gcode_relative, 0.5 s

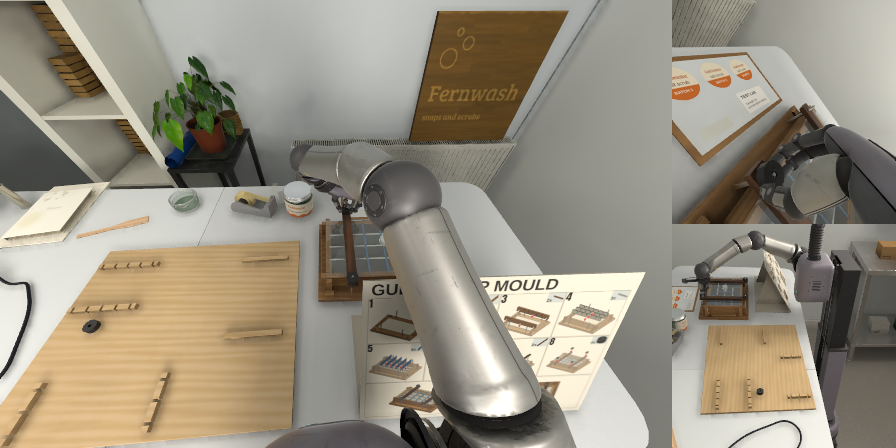R 582 -80 105, 0 -1 -100, -1 -100 1, 18, tips 12 25 104, 20 57 105, 4 54 105, -8 36 47. Base. Head -6 49. Camera 129 -7 562, 66 -6 -75, -10 -100 0

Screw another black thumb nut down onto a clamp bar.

G91 G1 X1.4 Y-1.8 Z-1.1 A0.4 B0.3 C2.0 S20.6
M100 (thumb) -6.3 -31.1 13.1
M100 (index) 2.0 14.9 4.2
M100 (middle) -0.8 13.5 4.7
